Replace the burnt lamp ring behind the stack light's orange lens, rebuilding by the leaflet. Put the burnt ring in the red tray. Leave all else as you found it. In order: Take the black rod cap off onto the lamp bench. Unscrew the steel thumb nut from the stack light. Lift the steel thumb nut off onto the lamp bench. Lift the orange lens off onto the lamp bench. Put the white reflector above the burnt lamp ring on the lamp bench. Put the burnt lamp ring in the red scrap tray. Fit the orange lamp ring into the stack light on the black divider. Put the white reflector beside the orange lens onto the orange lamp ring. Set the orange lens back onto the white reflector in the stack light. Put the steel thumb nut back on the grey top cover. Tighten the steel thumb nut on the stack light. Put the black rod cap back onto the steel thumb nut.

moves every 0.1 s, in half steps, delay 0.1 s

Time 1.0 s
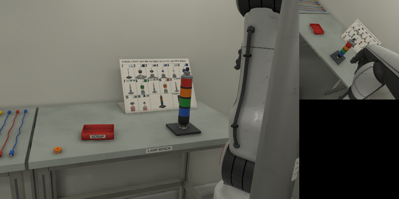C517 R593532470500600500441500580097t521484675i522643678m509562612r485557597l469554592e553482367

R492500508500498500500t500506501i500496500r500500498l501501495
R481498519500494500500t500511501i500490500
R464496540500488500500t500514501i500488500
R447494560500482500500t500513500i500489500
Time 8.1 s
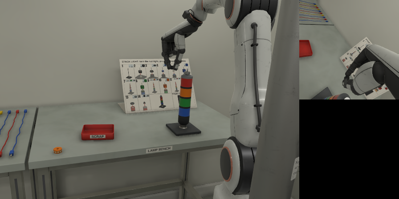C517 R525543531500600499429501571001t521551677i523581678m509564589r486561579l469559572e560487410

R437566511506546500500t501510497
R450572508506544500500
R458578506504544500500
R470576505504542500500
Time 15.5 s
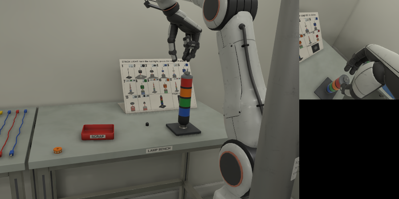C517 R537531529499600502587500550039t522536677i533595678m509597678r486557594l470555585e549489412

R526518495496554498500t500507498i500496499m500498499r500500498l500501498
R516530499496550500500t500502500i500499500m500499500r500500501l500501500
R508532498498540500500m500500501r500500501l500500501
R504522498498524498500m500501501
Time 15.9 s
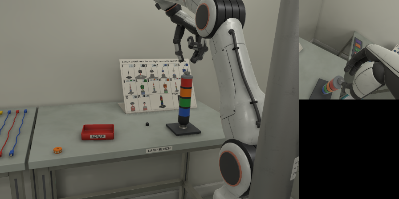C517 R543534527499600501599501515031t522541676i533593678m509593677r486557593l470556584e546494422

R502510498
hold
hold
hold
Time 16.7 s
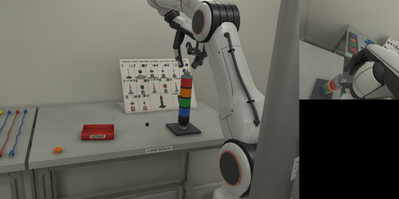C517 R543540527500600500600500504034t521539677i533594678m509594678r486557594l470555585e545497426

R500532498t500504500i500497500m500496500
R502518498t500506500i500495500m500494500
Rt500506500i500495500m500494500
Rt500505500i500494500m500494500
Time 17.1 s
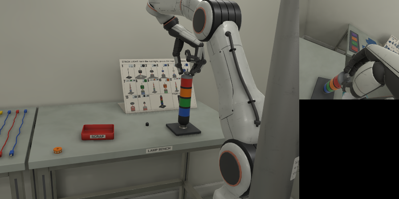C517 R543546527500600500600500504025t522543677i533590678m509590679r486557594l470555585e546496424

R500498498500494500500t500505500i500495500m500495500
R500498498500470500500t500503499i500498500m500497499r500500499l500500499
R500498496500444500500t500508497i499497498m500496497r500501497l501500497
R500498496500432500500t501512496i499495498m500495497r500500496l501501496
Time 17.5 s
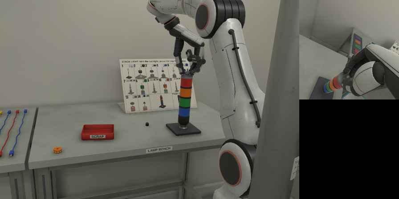C517 R543546527500600499598500520018t522546677i534586679m509586678r486557594l470555584e547494421

R502496496502426502500t500513496i499494498r500500496l501501496
R502496496504418502500i499493498m500495498r500500496l501501496
R502496496504414502500r500500496l501501497
R502496496504418500500r500501496l500501497
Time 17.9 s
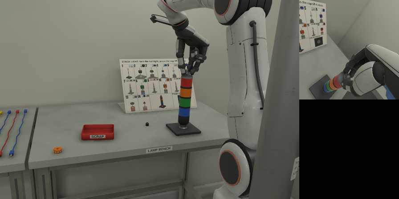C517 R543546527500600498571501571016t523548676i534586678m509585677r486557588l470557579e554485404

R502496496504424502500t499511497r500501496l500501497
R502496496504428502500
R502496496504434502500r499501496l500501497
R502496496504440502500
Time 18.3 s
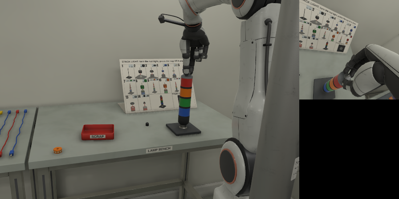C517 R543546527501600498520501598016t522548676i534586678m509586677r486558584l470558576e559482393

R504496498502442502500
R504496498502444502500r500502498l500501498
R502496498502444502500
R502496498500444502500
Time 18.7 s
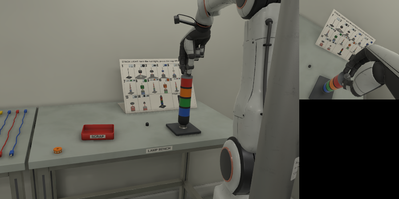C517 R544546527501600500477501597017t522548676i534586678m509586678r486560580l469559573e561482392

R502496498500444502500
R502496498500442502500
R502496498500436502500
R502498498498430502500
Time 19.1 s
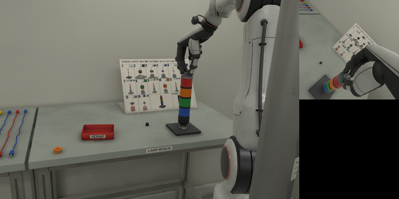C517 R544546527502600500437501578017t521548676i534586678m509586678r486560580l469560572e563483399

R502498498498430502500
R502498498498428502500
R502498498498426502500
R502498498496426502500t501509497i499494498m500495498r499501499
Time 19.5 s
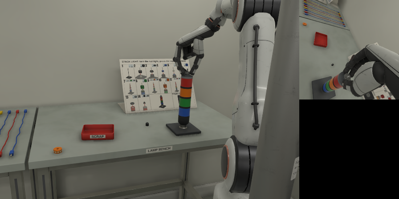C517 R544546527501600502406500534017t521548676i534586678m509586678r486560580l469560572e566489414

R502498498496450500500t500504499i500498499m500498499r500501500
R500498498496480500500t500499500i500501500m500501500r500499500
Ri500501500r500499500
R500498496496502500500t500499500i500502500m500502500
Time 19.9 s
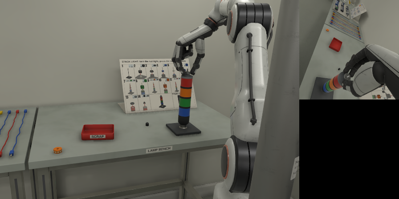C517 R544546527500600501400500504019t521547676i534587678m509587678r486560580l469560572e568496428

R500498496498526500500t500498500i500502500m500502500
R500498496500558500500t500496500i500504500m500504500
R500496494502574500500i500503500m500504500
R500496496502576500500
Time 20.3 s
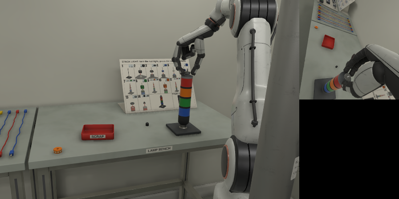C517 R544546527501600499405501532026t521544676i534591678m509591678r486560580l469560572e567492422

R500496496504574500500t500499500r500499505l501498505
R498496496504572500500t500499500l500498504
R498496496504568500500r500498510l501497508
R500496498504562498500t500499500r500499507l500499505
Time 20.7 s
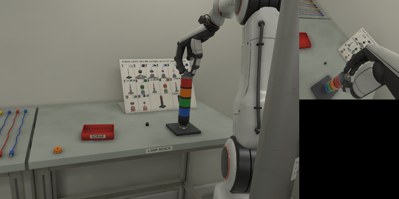C517 R544546527500600498436501577029t521542676i534592678m509592678r486559585l469558576e564485404

R498496498504558498500r500499506l500500504
R498496498504556498500r500500503l500500502
R498496498504556498500r500500503l501500502
R498498498502558498500l501500502
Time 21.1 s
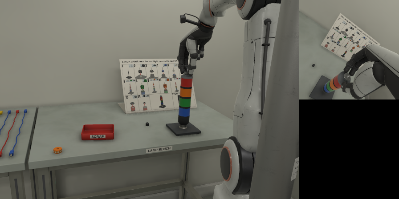C517 R544546527500600499476501597029t521541676i534592678m509592678r486557592l469556582e562482394

R498498498500558498500l501500502
R498498498500556498500l500499501
R498498500502560498500l500499501
R498498500502566498500
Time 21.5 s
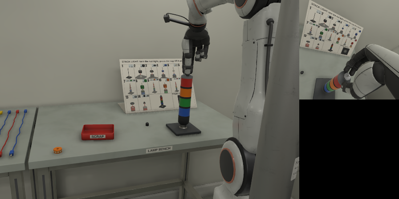C517 R544546526499600499520501598029t521541676i534592678m509592678r486557594l469556584e560482391

R498498500500570498500
R498498500498574498500
R500500500498580498500
R500500502498586498500i500499500m500499500
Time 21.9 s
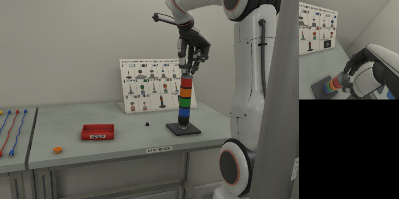C517 R543545527499600500568501573029t521541676i534592678m509592678r486557594l469556584e557483398

R498500502496582498500t501502500
R498502500496574498500t500500501
R500502500496570498500t500502500m500499500
R500502500496554500500t500500501
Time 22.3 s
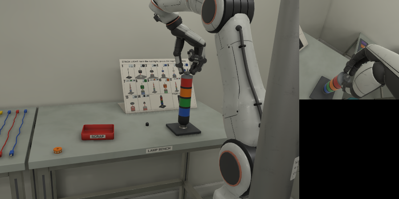C517 R543545527500600501598500522028t521542677i534591678m509591677r486557594l469555584e549490415

Rt500500499
R500500498498506500500t500499500
hold
hold
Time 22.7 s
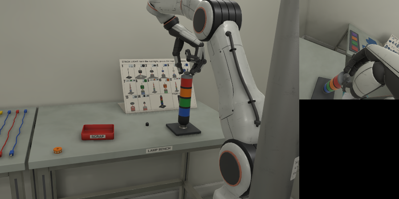C517 R543545527500600500600500504027t521542676i534591678m509591677r486557594l469555584e546495424

Rt500505500i500496500m500496500
R502500498500498500500
Rt500505500i500496500m500496500
R502498498500496500500t500500499i499500500m500501500
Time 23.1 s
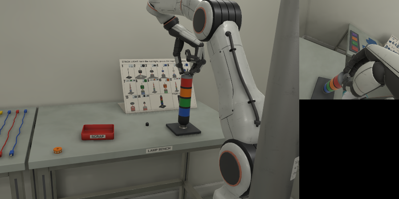C517 R543546527500600500600500505020t521546677i534588678m509587678r486557594l469555584e546496424

R500498498500472498500t500505498i499498499m500499499r500500499l501500499
R500498496500444498500t501510497i499496498m500496498r500500496l501501496
R502496494500432500500t501513496i499494498m500495498
R502494496502424502500t500512497r500500496l501501496
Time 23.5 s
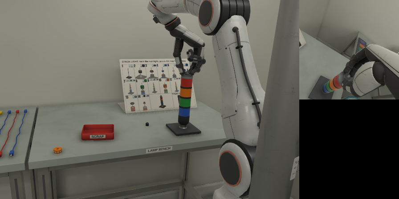C517 R543546527501600499595500532018t522547676i533587677m509586677r486557591l470556582e548491418

R502494496504418502500r500500496l501501497
R502494496504414502500r500500496l501501497
R502494496504418500500r500501496l500501497
R504494496504424502500t499510497r500501496l500501497
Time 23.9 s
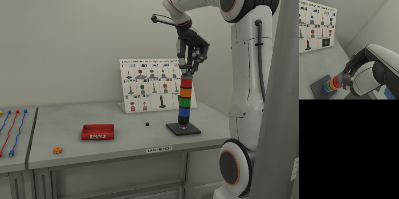C517 R543546527501600498558501581017t522548676i533587677m509586677r486557586l470557577e556484400

R504496496504428502500
R502496496504436502500r499501496l500501497
R502496496504442502500
R504496498504444502500
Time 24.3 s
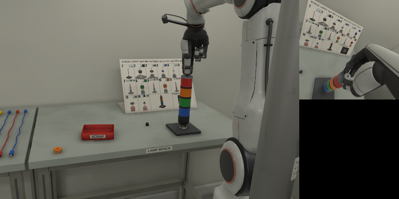C517 R543546527502600499509501600017t522549676i533587677m509587677r486559582l469559574e560482392

R504496498502446502500m500494498r500502498l500500499
R502496498502446502500
R502496498502444504500
R502496498500442504500
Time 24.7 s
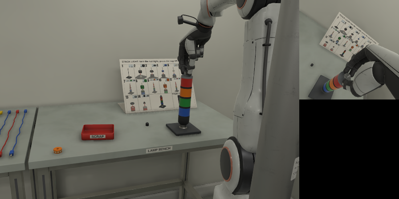C517 R544546527502600500468500595017t522548676i533587677m509587677r486560580l469559572e562482393

R502496498500442502500
R502496498500438502500
R502496498498432502500
R502496500498428502500
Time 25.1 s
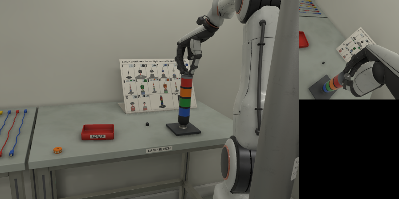C517 R544546527501600501428500570017t522549676i533587677m509587677r486560580l469559572e564484401

R502496498498428502500
R500498498498426502500
R500498498496426500500t500509498m500495498r499501500
R500498498496448500500t500504499i500498499m500498499r500501500
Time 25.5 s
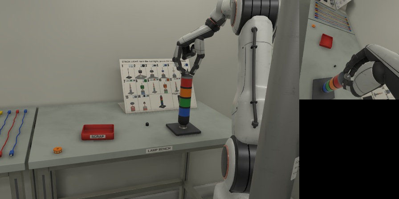C517 R544546527500600502402500521017t521548676i533587677m509587677r486560580l469559572e567491419

R500498498496478502500t501500500i500501500m500501500r500499500
Rt500499500i500502500r500499500
R500498496498502500500t500499500i500502500m500502500
R500498496498524500500t500498500i500502500m500502500
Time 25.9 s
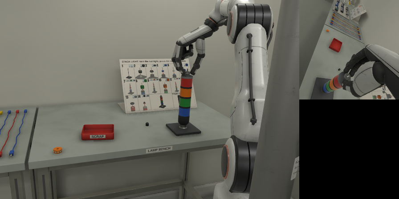C517 R544546527500600501400499504021t522546676i533588677m509588677r486560580l469559572e568497429

R500498496500554500500i500502500m500502500
R500496494500572500500i500501500
R500496494502576500500t500498500m500501500l500500501
R498496496504574500500
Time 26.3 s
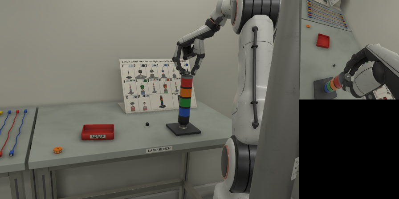C517 R544546527500600498410501544024t522545676i533590677m509591677r486560580l469559572e567490418

R498496496504572500500
R498496498504568498500r500499502l501498503
R498496498504562498500t500499500i500501500m500501500r501496505l501498504
R498496498504560498500t500498500r500498508l502496505
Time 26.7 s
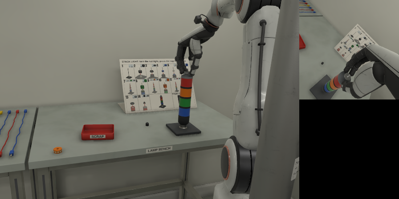C517 R544546527500600498440501580026t522543676i533590677m509591677r486559581l468558574e564484401

R498496496504558498500l501498507
R498496498504556498500r500499504
R498498498502556498500r500500503l500501504
R498498498500556498500i500501501r500500503l501500502
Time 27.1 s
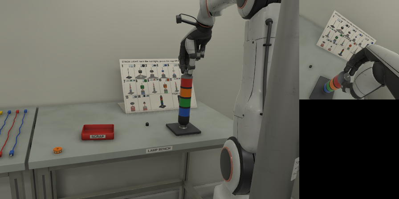C517 R544546527500600499485500599029t521541676i533591677m509592677r486556589l469555582e562482392

R498498498500556498500r500500503l501500502
R498498500502558498500r500500503
R498498500502564498500
R498498500500570498500
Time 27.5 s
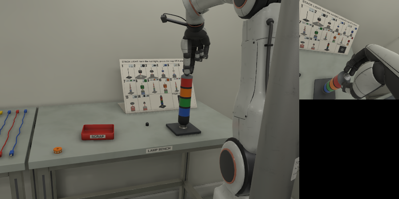C517 R544546526499600500523501597030t521541676i533592678m509592677r486556593l470555584e560482391

R498498502498572498500
R498500502498578498500
R498500500498584498500i500498500
R498500500498582498500t500501500i500498499
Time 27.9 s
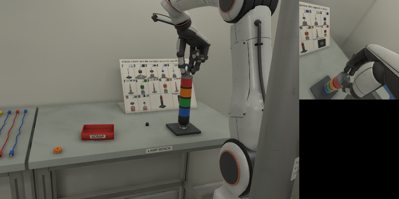C517 R543545527499600501577500564029t521541676i533592678m509592677r486557594l470555584e555484401

R498502502498574498500t500505499i500496499m500498499r500501498l500500498
R500502502496568498500t500501500i500499500m500499500r500501500l500501500
R500502500496560500500t500498501i500501501m500501501l500500501
R498502498496532500500t500501501i500496500m500497501
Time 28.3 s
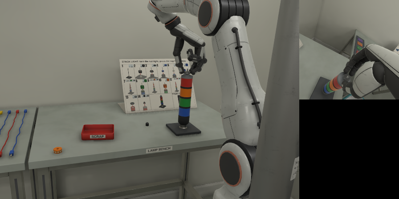C517 R543545527500600501599500514025t521544676i533589678m509591677r486557593l470556584e548492418

R500502498t500503500m500496500
R502500498498500500500t500505500i500494500m500495500
R502498498498492500500t500505500i500501500m500495500
R500498496500466500500t500501500i500499500m499500500
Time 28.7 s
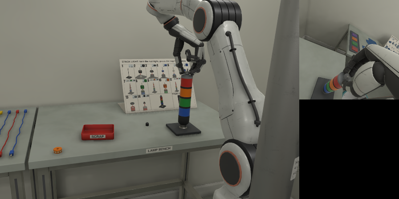C517 R543546527500600500600500506020t521546677i534586679m509587678r486558593l470555585e546495424

R500498496500442500500t500504499i499497499m500499499r500500499l500500498
R500498496502430500500t501509497i499494498m500497498r500500496l501500496
R500498496502424500500t501513496i499492498m500495498l501501496
R502496496502416502500i499493498r499500496l501501496
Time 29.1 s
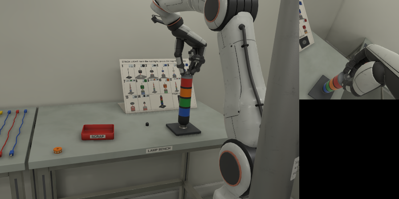C517 R543546527501600498588500548017t522547676i534586678m509586677r486557591l470556582e550489412

R502496496504414502500t500512496i499492497m500495498r499500496l501501496
R502496496504420502500r500500496
R502496496504424502500i499492498r500501496l500501497
R502496496504428502500t501512497r500501496l500501497
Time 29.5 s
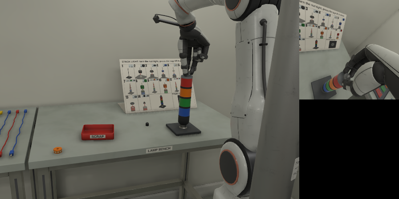C517 R543546527501600498543502590016t521548676i534586678m509585677r486557586l470557577e557483397

R502496496504436502500
R502496496504442504500r500501496l500501497
R502496496502446504500
R502496496502446502500
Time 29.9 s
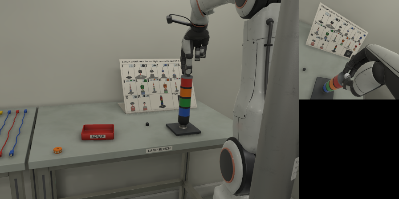C517 R544546527501600499496501600016t521548676i534586678m509586677r486559581l469558574e561482391

R502496498502444502500r499502499l500501499
R502496498502444502500
R502496498500442502500
R502496498500440502500
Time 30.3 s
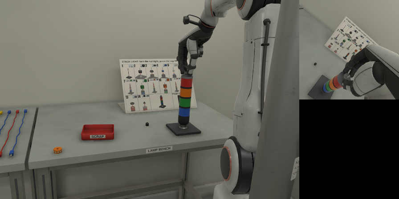C517 R544546527502600500456500590016t521548676i534586678m509586677r486560580l469560572e562482395

R502498498498436502500
R502498496498432502500
R502498498498430502500
R502498498498428502500
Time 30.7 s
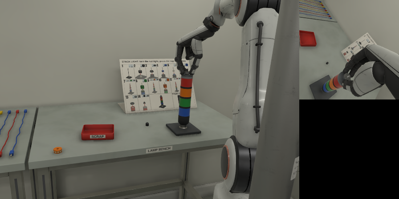C517 R544546527501600501418500558016t521548676i534586678m509586677r486560580l469560572e565485406

R502498498498424502500
R502498498496428502500t501509497i498493498r500501499
R500498498496452500500t501504499i499498499m500498499
R500498496496482500500t500499500i500501500m500501500r500499500
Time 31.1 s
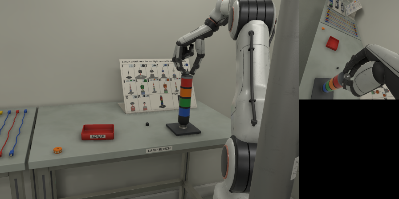C517 R544546527500600502400500508017t521548676i534586678m509586677r486561579l469560572e567494425

Rm500502500r500499500
R502498496498504500500t500499500i500502500m500502500
R500498496498530500500t500498500i500502500m500502500
R500498496498560500500t500495500i500506500m500504500r500500502l500499501
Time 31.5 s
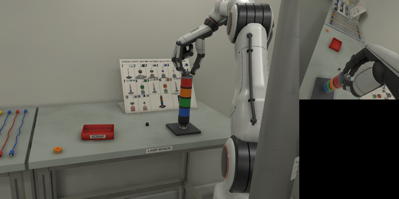C517 R544546527500600501400500508021t521546676i534588678m509589677r486560580l469560572e568496428

R500496496502574500500i500504500m500505500r500497504l501498505
R500496496504576500500t500497500m500504500r500498508l501498504
R498496496504572500500r500499506l501498507
R498496496504570500500m500499500r500500504l500500505
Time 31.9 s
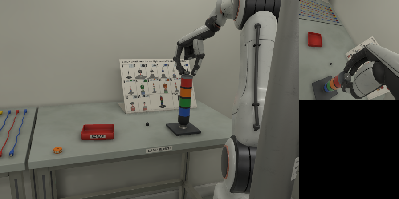C517 R544546527500600498419501559030t521542676i534593678m509594677r486557586l469557577e566487412

R498496496504568500500t500499500r500500503l500500504
R498496496504562500500r500500503l500500502
R496496498504558498500r500500503l501500502
R498496498504556498500r500500503l501500502
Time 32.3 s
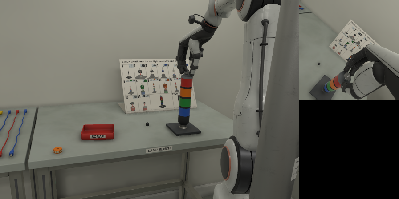C517 R544546527499600499457501590030t521541676i534593678m509592677r486557590l469557582e563483397

R498496498504556498500r500500503l501499502
R498498498502556498500
R496498498500556498500
R498498500500556498500
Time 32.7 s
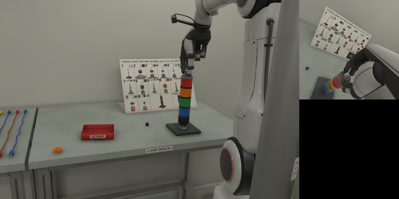C517 R544546526499600499498501600030t521541676i534593678m509592677r486557594l470556584e561482391

R498496500502560498500
R498498500500566498500
R498498500500570498500
R498500502500574498500
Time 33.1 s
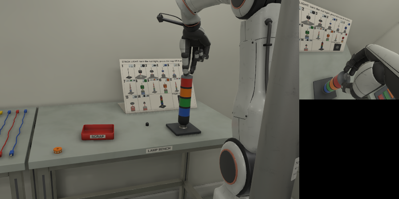C517 R544546526499600500544501590030t521541676i534593678m509592677r486557594l470556584e559482393

R498500500498580498500
R498500502496586498500t500501500i500498499
R498500502496580498500t500502500i499497499
R498502500498572498500t500500501i500499500
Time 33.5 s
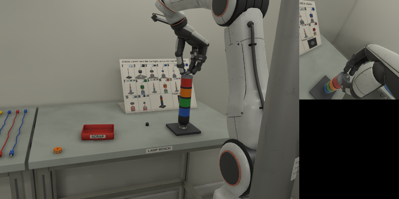C517 R543545527499600501588500548029t521541676i534591678m509592677r486557594l470556584e553486406

R500502500498568500500t500502500i500499500
R498502500496554500500t501507498i500497499m500497499r500500497l500500498
R498502500496528500500t500502499i499500500m500501500r499500500l500499500
Rt500498501i500501501m500499501r500500501l500500501
